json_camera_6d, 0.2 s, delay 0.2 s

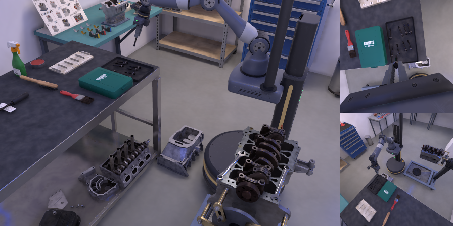R -189 -456 1938, -30 73 61, 38 -49 78, 13. Base. Camera 1864, 2 -80 -60
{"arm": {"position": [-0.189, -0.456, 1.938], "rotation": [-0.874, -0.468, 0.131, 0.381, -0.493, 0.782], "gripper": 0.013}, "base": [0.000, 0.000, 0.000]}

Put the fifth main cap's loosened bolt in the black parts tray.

{"arm": {"position": [-0.262, -0.434, 1.997], "rotation": [-0.734, -0.678, -0.030, 0.374, -0.441, 0.816], "gripper": 0.000}, "base": [0.000, 0.000, 0.000]}
